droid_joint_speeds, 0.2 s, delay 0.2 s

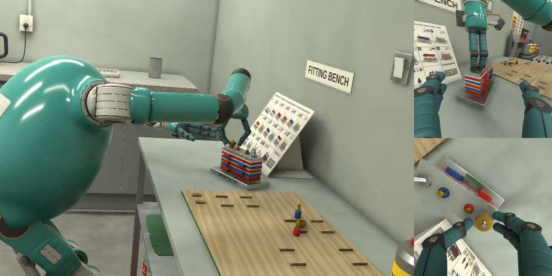R joints 110 37 -54 62 78 -104 -85, 629 -84 129, 0 0 -100, -67 74 0, 34, tips 0 -26 145, 12 25 146, -12 25 147. L joints 73 65 -59 111 15 4 144, 556 10 129, 42 -90 -9, -91 -42 0, 126, tips 0 75 145, 12 -74 147, -12 -74 147. Torso joints 366. Base. Camera -486 -1551 583, 55 80 -24, 84 -54 11

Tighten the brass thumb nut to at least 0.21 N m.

[0.02, 0.00, -0.05, -0.02, 0.04, 0.02, -1.97, 0.72, 0.000, 0.000, 0.000, 0.000, 0.000, 0.000, 0.000, 0.000, 0.000, 0.00, 0.00, 0.00, 0.00, 0.00, 0.00, 0.00, 0.00, 0.000, 0.000, 0.000, 0.000, 0.000, 0.000, 0.000, 0.000, 0.000, 0.000, 0.000, 0.000, 0.00]
